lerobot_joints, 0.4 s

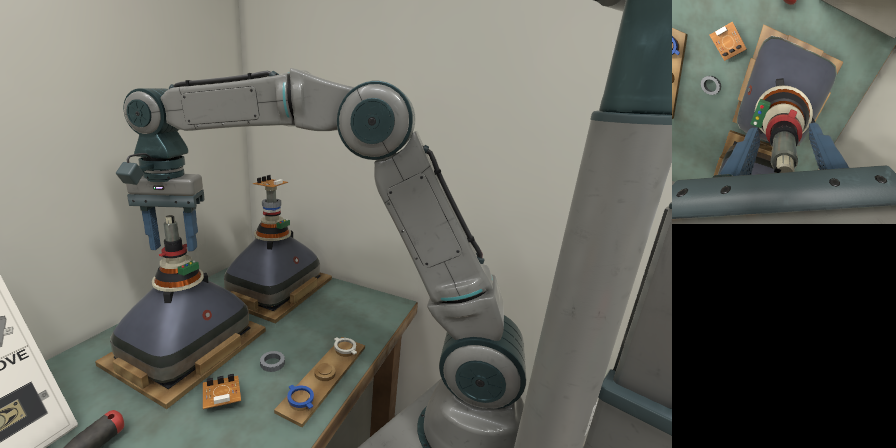R joints -25 23 10 73 -4 84 79, 516 278 983, 0 0 -100, 70 72 0, 56. Torso joints 320. Camera -140 489 1247, 69 -64 -33, -67 -74 2
{"j1.pos": -24.9, "j2.pos": 22.9, "j3.pos": 9.8, "j4.pos": 73.4, "j5.pos": -4.1, "j6.pos": 83.9, "j7.pos": 78.6, "grip.pos": 51, "t1.pos": 319.8}

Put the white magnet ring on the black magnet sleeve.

{"j1.pos": -25.4, "j2.pos": 23.6, "j3.pos": 9.7, "j4.pos": 64.0, "j5.pos": -4.2, "j6.pos": 92.6, "j7.pos": 78.4, "grip.pos": 51, "t1.pos": 319.8}
